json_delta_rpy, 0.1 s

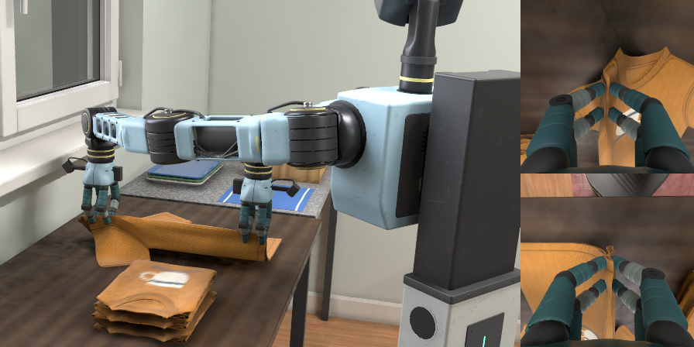R 348 132 78, 0 0 -100, -66 75 0, 0, tips 18 -7 131, 19 10 131, -19 10 132, -19 -7 131. L 617 367 77, -1 -1 -100, 66 -75 0, 2, tips 19 9 131, 19 -9 131, -19 -11 128, -19 7 128. Base. Camera -834 1040 602, 77 -59 -25, -60 -80 6

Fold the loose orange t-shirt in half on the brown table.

{"right": {"position": {"x": 0.3, "y": -0.5, "z": 1.6}, "rotation": {"roll": -0.3, "pitch": -0.2, "yaw": 0.0}}, "left": {"position": {"x": 0.6, "y": -0.6, "z": 1.5}, "rotation": {"roll": 0.0, "pitch": -0.2, "yaw": 0.0}, "grip": 0.00}}
